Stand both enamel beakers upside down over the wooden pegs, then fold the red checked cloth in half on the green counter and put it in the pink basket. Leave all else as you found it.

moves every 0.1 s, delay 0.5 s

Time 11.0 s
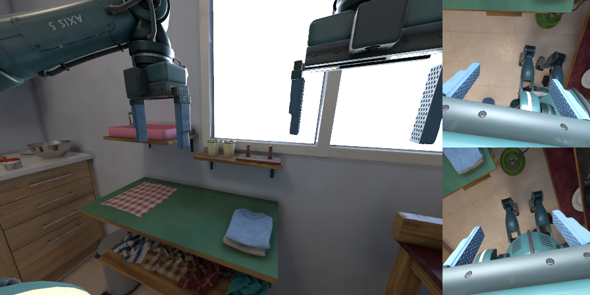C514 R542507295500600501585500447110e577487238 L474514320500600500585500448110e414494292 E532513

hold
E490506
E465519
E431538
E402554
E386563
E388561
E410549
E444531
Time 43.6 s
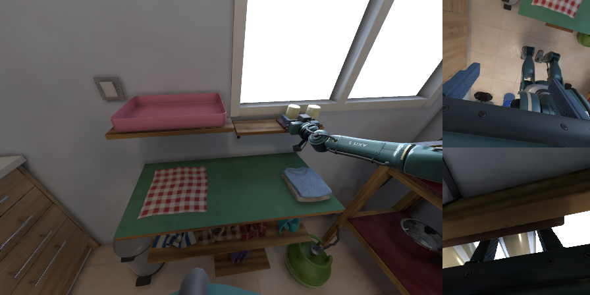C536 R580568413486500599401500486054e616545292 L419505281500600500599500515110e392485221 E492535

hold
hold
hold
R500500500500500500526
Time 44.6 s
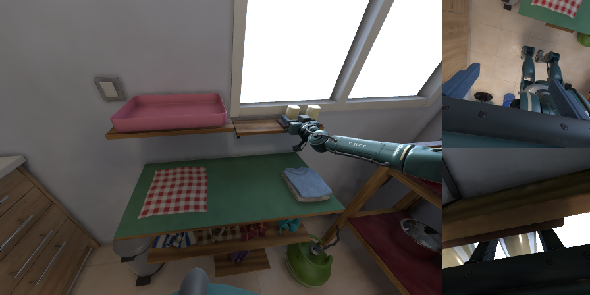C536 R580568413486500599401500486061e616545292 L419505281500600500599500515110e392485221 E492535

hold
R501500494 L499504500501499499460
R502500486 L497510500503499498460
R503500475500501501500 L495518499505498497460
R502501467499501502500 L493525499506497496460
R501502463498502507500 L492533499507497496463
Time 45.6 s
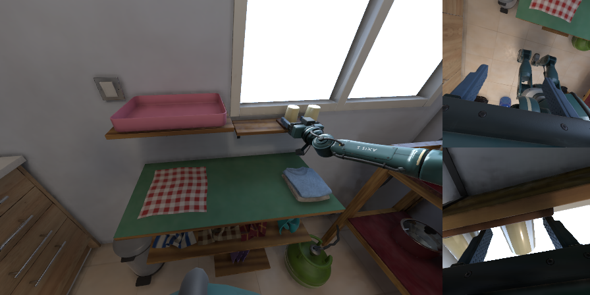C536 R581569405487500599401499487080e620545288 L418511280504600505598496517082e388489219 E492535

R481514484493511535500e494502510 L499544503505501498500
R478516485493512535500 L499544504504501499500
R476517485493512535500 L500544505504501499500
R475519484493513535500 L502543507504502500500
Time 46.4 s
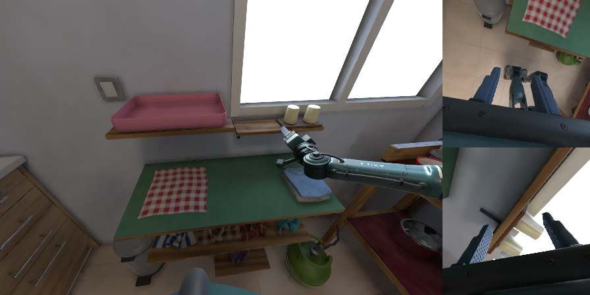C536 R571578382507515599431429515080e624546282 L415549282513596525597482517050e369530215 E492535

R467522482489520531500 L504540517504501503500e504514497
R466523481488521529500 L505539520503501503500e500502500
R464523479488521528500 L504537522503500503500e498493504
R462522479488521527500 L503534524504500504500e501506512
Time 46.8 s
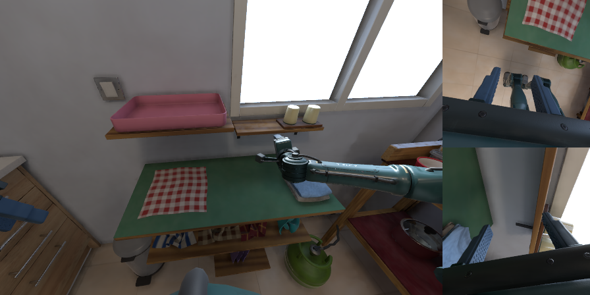C536 R559587375516534593482409537080e618552290 L416568286514595530598482513050e369552219 E492535

R461520479489521526500 L504532525503500504500e506525520
R456520477489522525500 L506532528503499503500e511536524
R452521476490522525500 L506531530503499504500e514537524
R448521476491520524500 L506531532502499504500e517536525
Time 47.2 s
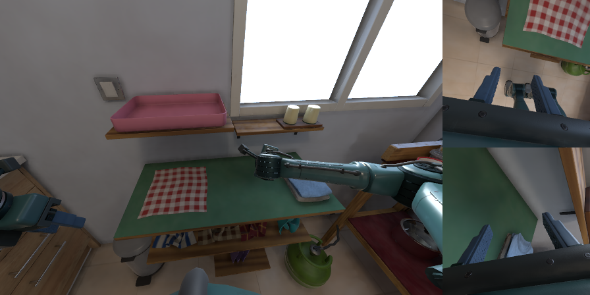C536 R543597366522558578537421549080e605558300 L418586294510593534598485510050e371559218 E492535

R446520476491518523500 L506530533502499504500e519531525
R446519477493515520500 L506528533502499504500e520527525
R448519477495512517500 L506526533501499504500
R454517479496509513500 L506523531501499503500
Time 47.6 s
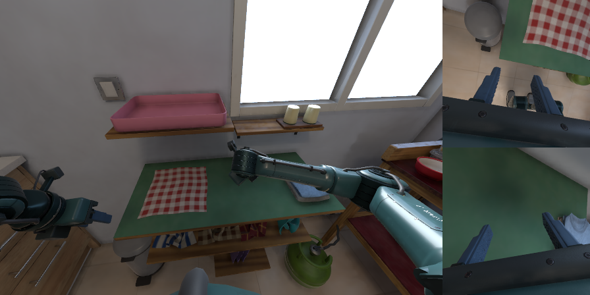C536 R525606356517578560578452541080e591568305 L421600306505592538599490510050e373567225 E492535

R462514484497507510500 L505518526501499502500
R473511488498504507500 L502513519501499502500
R483507492499502504500 L501508513
R491504495 L501504506500500501500
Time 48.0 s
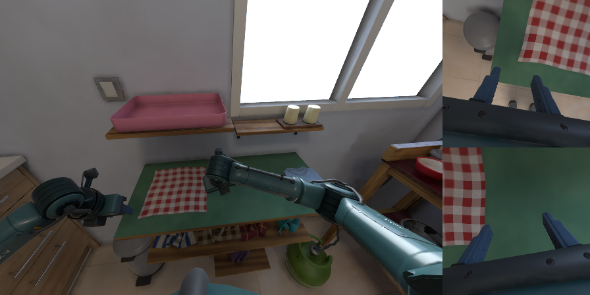C536 R501615345503588546597485521080e574579305 L425613320499591541599496511050e382582237 E492535

hold
hold
hold
R500501501500500500470 L500502500
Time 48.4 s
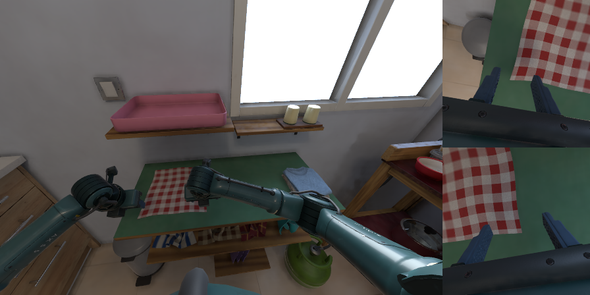C536 R486621338495590542599500512080e562587302 L427621330496591542599499511050e388588246 E492535

R500505501500500501500 L501507501500500499500
R500510500499500502500 L502513501500500498500
R500514500499501502500 L502519501501500498500
R500515500500501502500 L503520500501500498500
R500514500 L503517500500500498500
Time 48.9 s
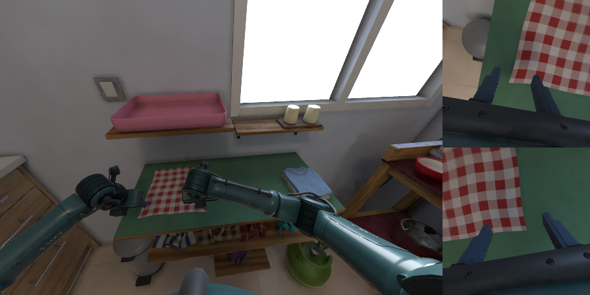C536 R485621338495590542599500512080e561588301 L427621331495591542599500511050e389588247 E492535

R500511500499500501500 L501513501500500498500
R500508500 L500509500
R500505500 L500505499
R500504500 L500503500
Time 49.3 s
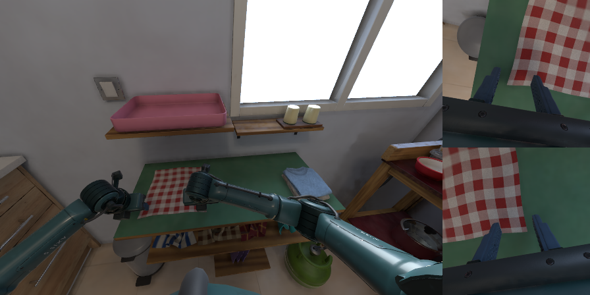C536 R485626338493591542599503511050e561589300 L428628332497591542599498511050e390590245 E492535

R500504500 L500504500
R500504500 L500504500
R500505500 L500505500
R500505500
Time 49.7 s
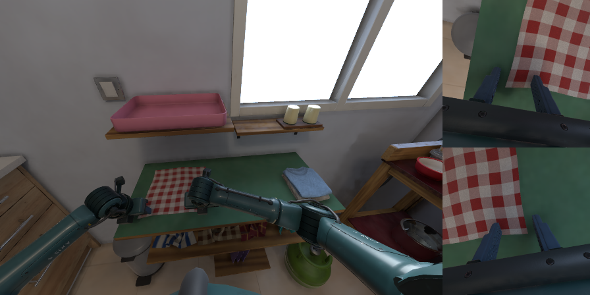C536 R485631338492591541599504511050e562591298 L428633332500591542599495511050e391591244 E492535

R499504500 L501505500
R496505500 L504504501
R494505500 L506504501
R494505500 L506504501
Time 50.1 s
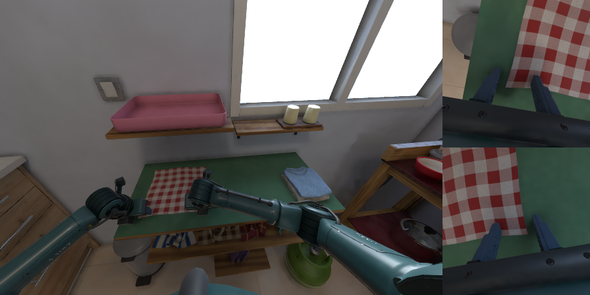C535 R485632338492591541599504511050e562592298 L428634332499590543599496511050e390591244 E492535

hold
hold
hold
R494504500500500502460 L505504501500501498460
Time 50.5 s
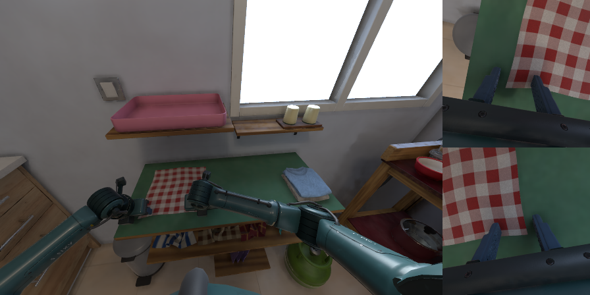C535 R484633338493591542599503510051e561592298 L429634332498590543599497512050e391592245 E492535

R491504499500500502460 L509504501500501498460
R488504499500499501460 L512504501500501498460
R489504499499499501490 L513504502499501499463
R491504499499500501490 L511504501
R493504499499500501490 L507504500
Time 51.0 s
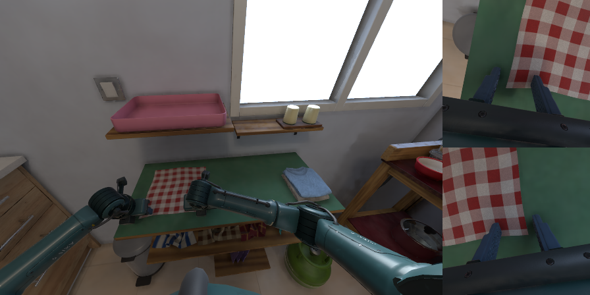C535 R484633338493591542599503510051e561592298 L429634332498590543599497512050e391592245 E492535

R495504499500499500490 L503505500
R498504500500499499491
R499504500499500500492
R502505500499500499495
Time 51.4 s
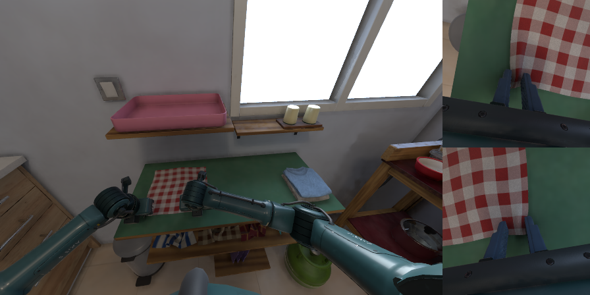C535 R480633338492591542599504510028e558592298 L433633333499590543599496511012e393593246 E492535

hold
hold
hold
hold
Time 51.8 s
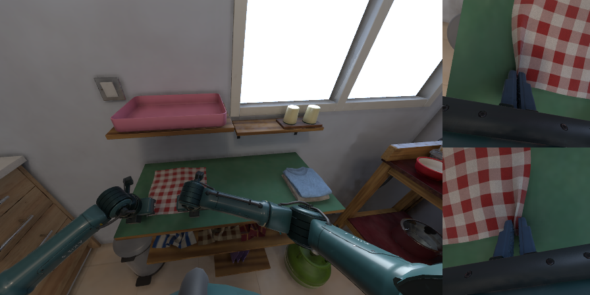C535 R478633337491590542599505511008e556592298 L434633333499590543599496511002e394593247 E492535

R501500499 L501500499
R501494498 L501494497
R501483497500500499500 L501483496500499501500
R501472496500499498500 L501472495500499501500
R500466495 L500466493499499501500
R500462494500499498500 L500463492499499502500e497492508
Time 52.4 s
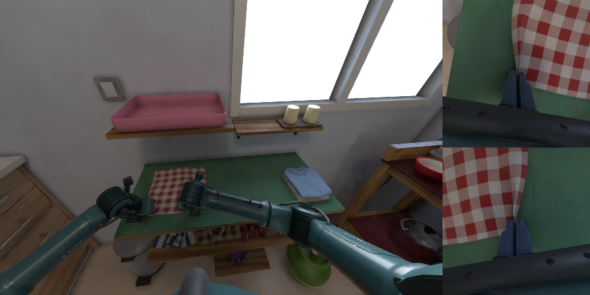C535 R478633338491590542599505511003e556592298 L434633333499590543599496511002e393593247 E492535

R501460492 L501461491e498492509
R502460490500500498500 L502460489499499501500e496489511
R502461488e494480513 L502460486e490480512
R501460485e498469519 L502460485500500501500e485472512
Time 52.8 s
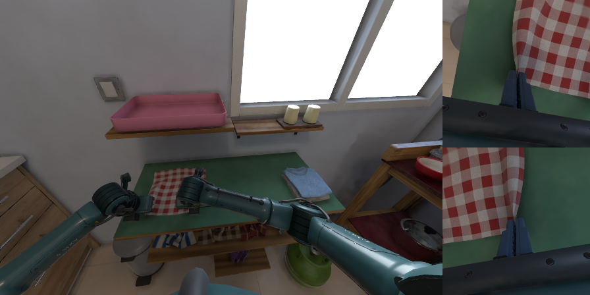C536 R479626336493591542599503511003e556590299 L435626331498590543599497512002e392591248 E492535

R502460484e500462521 L502460484e483466511
R503461483e500459519 L503461483e483463510
R502464485499500500500e500459516 L502464485e486464508
R502467487e499462512 L502467487e489467506
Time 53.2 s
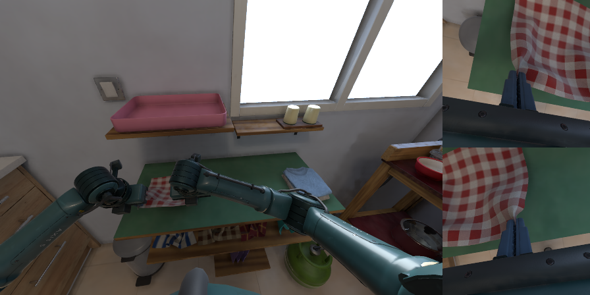C536 R479609332494591542599500512003e553585303 L435609327496591542599499513002e390587251 E492535

R502471489e499466509 L502471489e492471505
R501475491e499470506 L501475491e494476504
R500478494e499473505 L501478494e495479503
R500482495e500476503 L501482495e495481502
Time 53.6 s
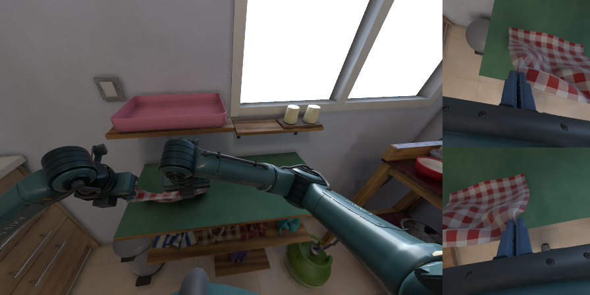C536 R480590325495591542599500513003e553569312 L436591319495591542599500513002e383573256 E492535

R501488496e501481502 L501488496e497485501
R501493498e501487501 L501493498e499490501
R500497500e500493500 L500496500
R500499500
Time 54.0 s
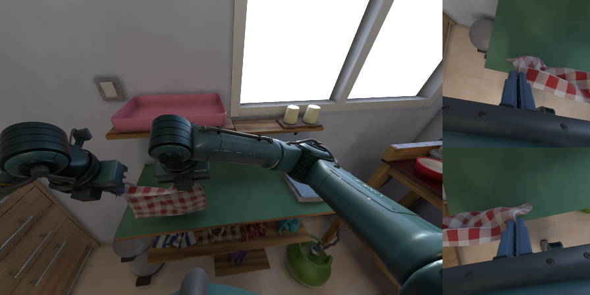C536 R481577320495591542599500513003e552554316 L437578314495591542599500513002e379560259 E492535

hold
hold
L500500500
hold
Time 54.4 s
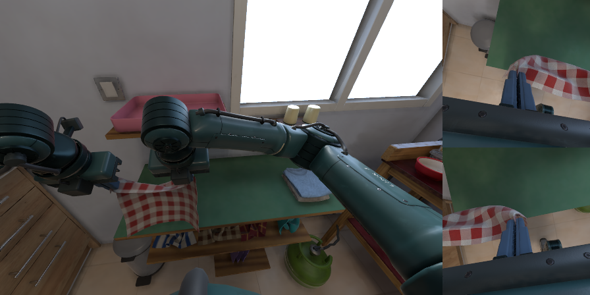C536 R481571318495591542599500513003e553545317 L437572312494591542599500513002e378553259 E492535

hold
hold
hold
R500504504501500500500e501498500 L499504503501500500500
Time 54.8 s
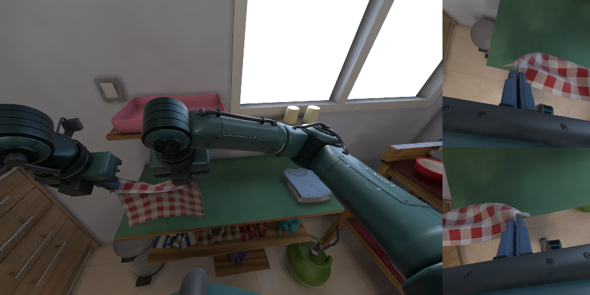C536 R481572318495591541599500513003e553546317 L437573312495591541599500513002e378553259 E492535

R500509508502500500500e506495501 L497509508502500500500
R499514516504500501500 L495514515504500501500
R498517523506500501500e511487502 L494517522506500501500
R498518529508500501500e510485501 L494517528508500501500
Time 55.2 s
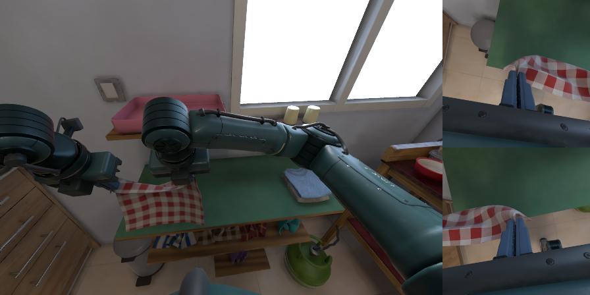C536 R481572318495591541599500513003e553546317 L437573312495591542599500513002e378553259 E492535

R497515533509500501500 L495516532509500501500
R497515533509500501500 L496516534510500501500
R497515533509500502500 L496515534510500502500
R496515533509499502500 L495515532510500502500
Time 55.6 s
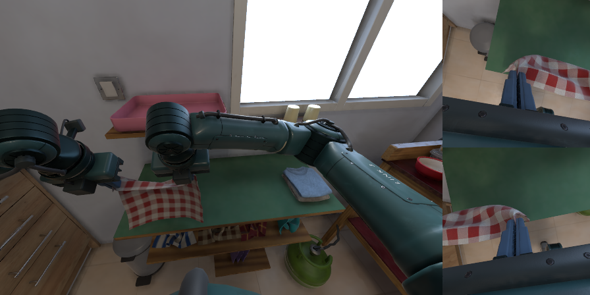C536 R481574322494589545599500513003e555544317 L436575316494589544599500513002e378554258 E492535

R496516532509500501500 L496516532509500501500
R496517532509500501500 L496517532509500501500
R495517532508500501500 L496517532509500501500
R496517531507500501500 L496517532507500501500
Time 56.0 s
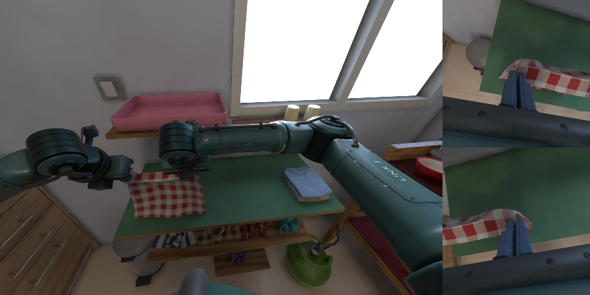C536 R480582336493583556599500512003e558542317 L434583330493583555599500513002e378559257 E492535

R496517530506499501500 L495517532506500501500
R496517529504499501500 L496517530504500500500
R497516527503500501500 L497515527503500500500
R498512520 L497511520
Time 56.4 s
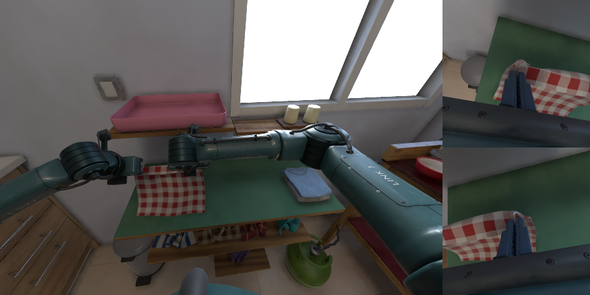C536 R478589350492574566599500513003e558546317 L432590344491575566599500513002e381564259 E492535

R498507512501500500500 L498507513502500500500
R499503505 L500503506
L500501501
hold
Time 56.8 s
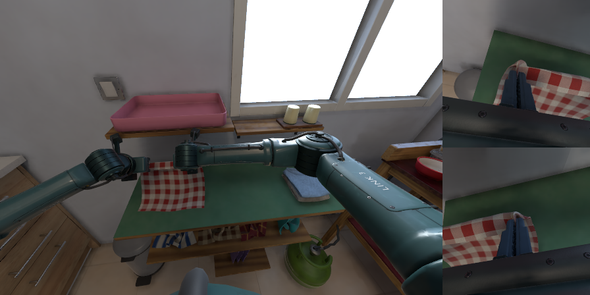C536 R476597364491568572599500513003e556551316 L430597358491569572599500513002e384568262 E492535

R500500500
hold
hold
hold
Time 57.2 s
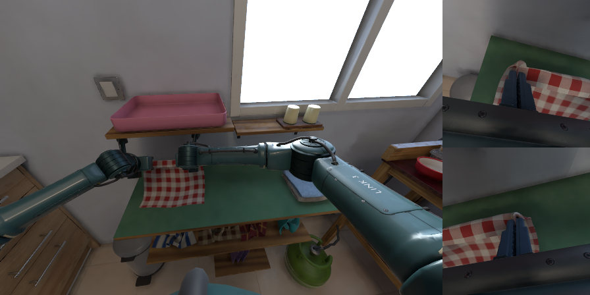C536 R475600370491567573599500513003e554553316 L429601364491567574599500513002e387570265 E492535

R500504500499500500500 L499504501498500500500
R500509500497500500500 L498509502496500500500
R500517499494500499500 L497517502494500500500
R501523497492500499500e497507498 L497523501492499499500
R501526494492500499500e497507498 L497526497492499499500
R502527490492500499500e498508498 L498526492492500499500
R503525484492501498500 L499524486492500499500
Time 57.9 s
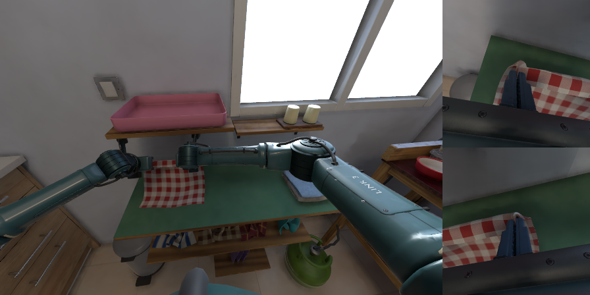C536 R475601371490568573599500513003e554554316 L429602364491568573599500513002e387570265 E492535

R503522479492501498500 L500522480492499500500
R504519475492500499500 L500519474491499500500
R505518472492500499500 L501517471491500499500
R504516473492500498500 L501517472491500499500
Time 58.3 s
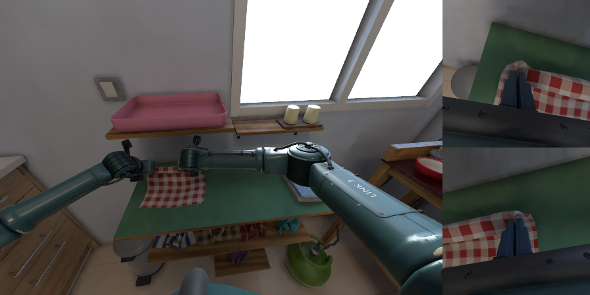C536 R475611369491575565599501513003e553557315 L428611364491575565599500513002e389571267 E492535

R503516475492501498500 L501516474492500500500
R503515480493501499500 L500515479493500500500
R503513484494500499500e500504499 L500513484494499500500
R502509490496500499500e500501500 L500509489496499500500
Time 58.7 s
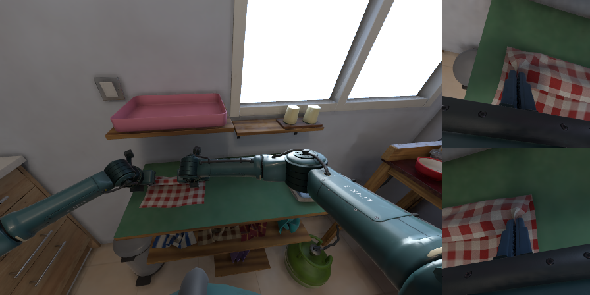C536 R476620360492583556599501513003e553561314 L428621356493583556599500513002e388573264 E492535

R502506495498500499500 L499506493498500500500
hold
L499501499
hold
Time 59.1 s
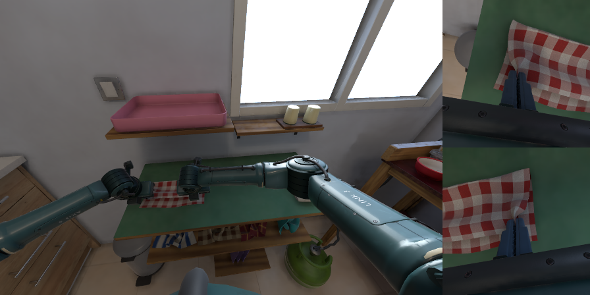C536 R477627349493589546599501513003e554566313 L429628345494589546599500513002e386573261 E492535

hold
R501500500500501499540 L498500500499500501540
R501500500500501499540 L498500500499500501540
R501500500500500500540 L500499500500500500540
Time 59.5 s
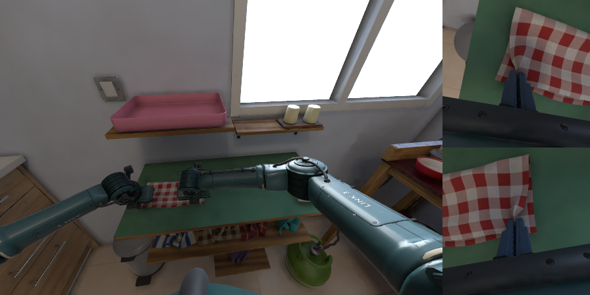C536 R477630346494590542599501513003e554566313 L430630342495591542599500513002e386574260 E492535

R500500500500500500534 L501499500501500500534
hold
L500500499500500500500
hold
L500500500
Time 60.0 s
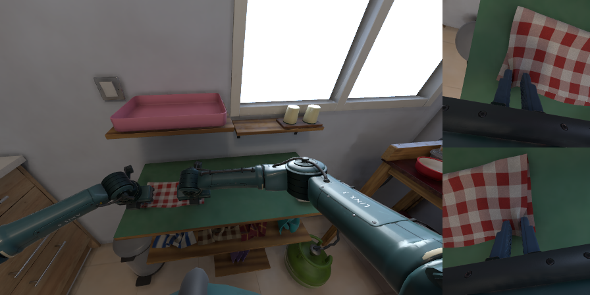C536 R477630346495591542599500513021e554566313 L429631342494591541599500513020e386574260 E492535

R500499500
R501496500 L499497500
R503493501 L497494500
R506489501 L495489499
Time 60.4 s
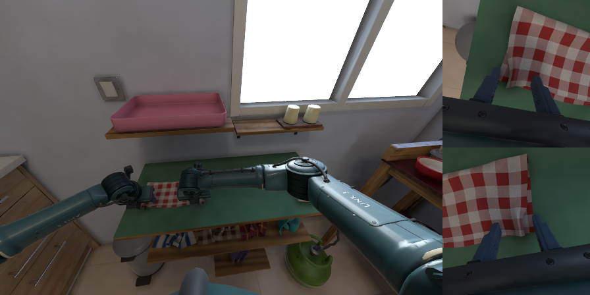C536 R477630346495591542599500512050e554566313 L429630342494591542599500513050e386574260 E492535

R507486501500500499500 L494485499
R506484502 L494483500
R504484502 L495484500
R503487501 L497487500
R502491501 L498491501
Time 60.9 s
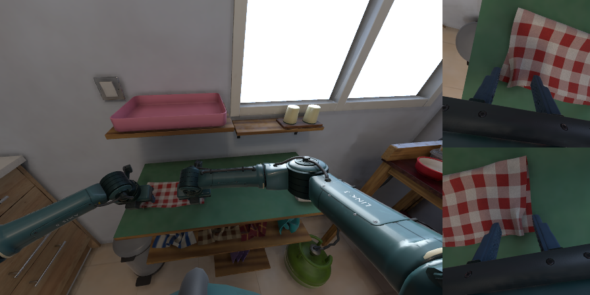C536 R478629346495591542599500513050e555565313 L429629342494591542599500513050e385573260 E492535

L499496501
R500499500 L500499500
hold
hold
